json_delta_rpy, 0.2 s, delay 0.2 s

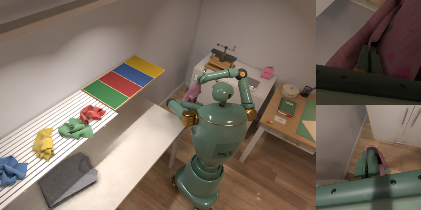R 522 40 1109, 72 -21 -66, -31 -95 -3, 3. L 571 44 747, 78 11 -61, -44 79 -43, 3. Base. Camera -927 742 2302, 69 -17 -70, -16 -98 8

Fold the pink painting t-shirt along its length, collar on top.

{"right": {"position": {"x": -3.8, "y": 0.2, "z": -10.1}, "rotation": {"roll": -0.6, "pitch": 1.8, "yaw": 2.2}, "grip": 0.04}, "left": {"position": {"x": 8.2, "y": 14.5, "z": -1.0}, "rotation": {"roll": -5.2, "pitch": -0.5, "yaw": 4.8}, "grip": 0.05}}
